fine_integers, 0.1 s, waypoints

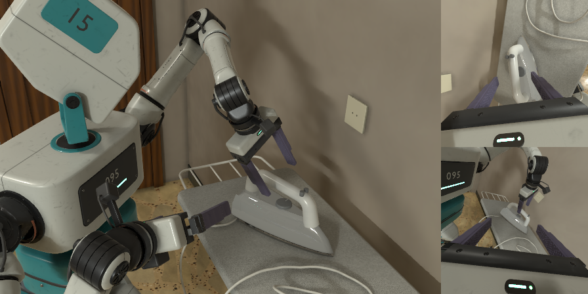R 364 -69 1132, 5 93 -36, 90 11 42, 128. L 433 260 1045, 35 33 -88, -34 -83 -44, 92. Camera 684 -701 1669, -34 81 -49, 92 39 0
36402,-6879,113171,-12062,-18471,-13142,12800,43336,26016,104525,-26413,5885,-3855,9200

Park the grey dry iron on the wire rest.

36407,-6884,113161,-12062,-18474,-13140,12800,44006,26559,103089,-26341,5887,-3938,5600
